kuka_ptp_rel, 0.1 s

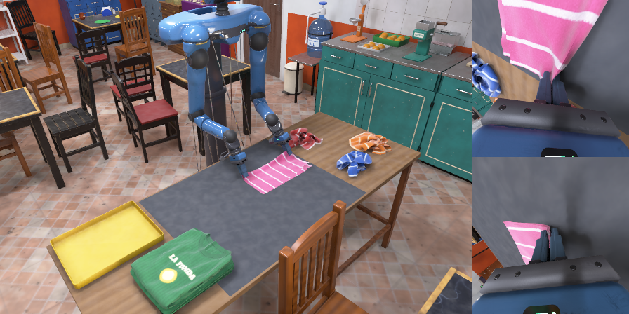R joints 1 -18 113 1 -65 -91, 436 -222 825, 50 0 -87, -87 0 -50, 8. L joints -29 -9 105 -24 -76 124, 454 109 827, 49 18 -85, -87 -2 -50, 7. Torso joints 720. Base. Camera 1609 -1225 1981, -65 52 -56, 65 76 -3

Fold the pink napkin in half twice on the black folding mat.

R: PTP_REL {A1 0.03, A2 0.18, A3 0.01, A4 0.02, A5 -0.19, A6 -0.03}
R: GRIP(20.3)
L: PTP_REL {A1 0.04, A2 0.17, A3 -0.08, A4 0.03, A5 -0.07, A6 -0.07}
L: GRIP(23.8)
